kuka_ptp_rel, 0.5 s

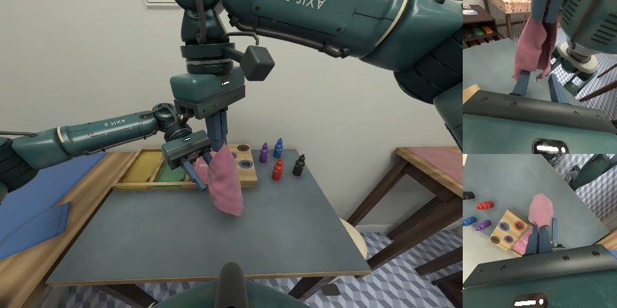R joints 118 9 -82 90 -60 104 -149, 355 23 237, -2 -5 -100, -82 58 -1, 2. L joints 89 38 -89 92 -25 85 -87, 356 47 140, -69 -60 -41, -66 75 0, 38. Torso joints 254. Base. Head 0 37. Camera 116 0 395, 80 0 -60, 0 -100 0

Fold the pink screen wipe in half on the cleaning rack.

R: GRIP(0.0)
L: PTP_REL {A1 0.12, A2 0.03, A3 0.13, A4 -0.08, A5 0.05, A6 0.17, A7 0.11}
L: GRIP(25.5)
